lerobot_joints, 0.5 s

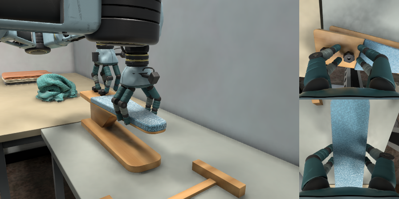R joints 87 11 -92 85 -93 87 62, 453 29 911, 0 0 -100, -98 -22 0, 62, tips 19 -38 131, 19 40 131, -19 43 131, -19 -43 131. L joints 52 65 -47 118 -101 104 -21, 418 282 942, 0 0 -100, 39 -92 0, 38, tips 18 27 131, 19 -27 131, -19 -27 131, -19 27 131. Torso joints 677. Base. Camera 269 -561 1115, 34 91 -25, 94 -34 1
{"right_j1.pos": 87.1, "right_j2.pos": 10.5, "right_j3.pos": -92.3, "right_j4.pos": 85.5, "right_j5.pos": -92.9, "right_j6.pos": 86.8, "right_j7.pos": 62.3, "right_grip.pos": 56, "right_thumb_x.pos": 18.5, "right_thumb_y.pos": -38.4, "right_thumb_z.pos": 131.1, "right_index_x.pos": 18.6, "right_index_y.pos": 39.9, "right_index_z.pos": 131.4, "right_middle_x.pos": -18.6, "right_middle_y.pos": 42.6, "right_middle_z.pos": 131.3, "right_ring_x.pos": -18.6, "right_ring_y.pos": -42.6, "right_ring_z.pos": 130.9, "left_j1.pos": 51.6, "left_j2.pos": 64.6, "left_j3.pos": -46.6, "left_j4.pos": 118.1, "left_j5.pos": -100.6, "left_j6.pos": 103.6, "left_j7.pos": -21.2, "left_grip.pos": 34, "left_thumb_x.pos": 18.3, "left_thumb_y.pos": 27.1, "left_thumb_z.pos": 131.0, "left_index_x.pos": 18.6, "left_index_y.pos": -26.9, "left_index_z.pos": 131.0, "left_middle_x.pos": -18.6, "left_middle_y.pos": -26.8, "left_middle_z.pos": 131.3, "left_ring_x.pos": -18.6, "left_ring_y.pos": 27.2, "left_ring_z.pos": 131.5, "t1.pos": 677.0, "forward.pos": 0.0, "left.pos": 0.0, "turn_left.pos": 0.0}

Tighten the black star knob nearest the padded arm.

{"right_j1.pos": 87.1, "right_j2.pos": 10.6, "right_j3.pos": -92.3, "right_j4.pos": 85.6, "right_j5.pos": -92.9, "right_j6.pos": 86.7, "right_j7.pos": 62.1, "right_grip.pos": 43, "right_thumb_x.pos": 18.5, "right_thumb_y.pos": -17.5, "right_thumb_z.pos": 127.4, "right_index_x.pos": 18.6, "right_index_y.pos": 3.5, "right_index_z.pos": 121.5, "right_middle_x.pos": -18.6, "right_middle_y.pos": 3.1, "right_middle_z.pos": 121.5, "right_ring_x.pos": -18.6, "right_ring_y.pos": -2.2, "right_ring_z.pos": 120.1, "left_j1.pos": 51.0, "left_j2.pos": 64.6, "left_j3.pos": -47.2, "left_j4.pos": 117.7, "left_j5.pos": -101.3, "left_j6.pos": 102.6, "left_j7.pos": -21.6, "left_grip.pos": 25, "left_thumb_x.pos": 18.3, "left_thumb_y.pos": 23.1, "left_thumb_z.pos": 130.5, "left_index_x.pos": 18.6, "left_index_y.pos": -22.0, "left_index_z.pos": 130.0, "left_middle_x.pos": -18.6, "left_middle_y.pos": -22.3, "left_middle_z.pos": 130.3, "left_ring_x.pos": -18.6, "left_ring_y.pos": 21.6, "left_ring_z.pos": 130.4, "t1.pos": 677.0, "forward.pos": 0.0, "left.pos": -0.1, "turn_left.pos": 0.0}
